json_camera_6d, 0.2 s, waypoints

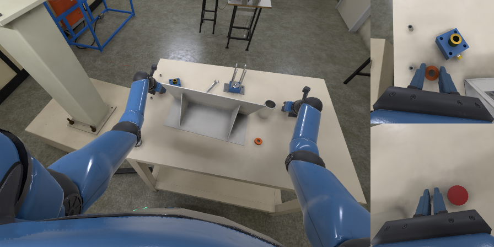R 543 -79 923, 12 -3 99, 98 18 -11, 12. L -141 -200 1000, 26 1 96, 89 39 -25, 35. Base. Head 11 57. Camera 763, 0 -54 -84
{"right": {"position": [0.543, -0.079, 0.923], "rotation": [0.175, -0.983, -0.056, 0.977, 0.180, -0.112], "gripper": 0.012}, "left": {"position": [-0.141, -0.200, 1.000], "rotation": [0.378, -0.921, -0.091, 0.887, 0.389, -0.248], "gripper": 0.035}, "base": [0.000, 0.000, 0.000], "head": [0.193, 1.002]}

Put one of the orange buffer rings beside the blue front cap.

{"right": {"position": [0.543, -0.079, 0.923], "rotation": [0.175, -0.983, -0.055, 0.977, 0.180, -0.112], "gripper": 0.000}, "left": {"position": [-0.141, -0.199, 1.001], "rotation": [0.379, -0.921, -0.090, 0.887, 0.389, -0.249], "gripper": 0.025}, "base": [0.000, 0.000, 0.000], "head": [0.193, 1.002]}
